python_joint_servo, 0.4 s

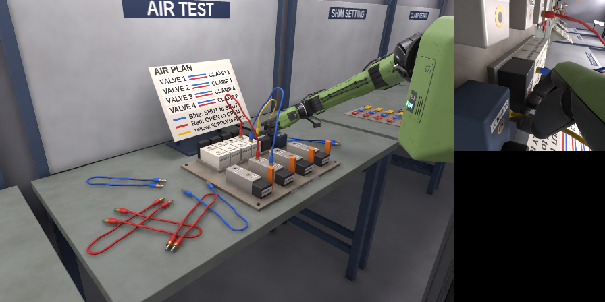R joints -29 75 63 44 -2, 434 -616 939, 79 -34 -51, 41 91 2, 0, tips 20 38 125, 21 57 126, 6 33 91, -12 68 122. Torso joints 747. Base. Camera 358 613 1361, 18 -90 -39, -98 -20 0
arm.servo_j([-0.502, 1.311, 1.099, 0.761, -0.034])
arm.gripper.move(0.000)
arm.move_thumb(0.020, 0.038, 0.125)
arm.move_index(0.021, 0.057, 0.126)
arm.move_middle(0.006, 0.033, 0.091)
arm.move_ring(-0.012, 0.068, 0.122)
torso.move(0.747)
base.move(0.000, 0.000, 0.000)

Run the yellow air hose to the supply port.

arm.servo_j([-0.506, 1.322, 1.094, 0.782, -0.032])
arm.move_thumb(0.020, 0.041, 0.124)
arm.move_index(0.021, 0.054, 0.125)
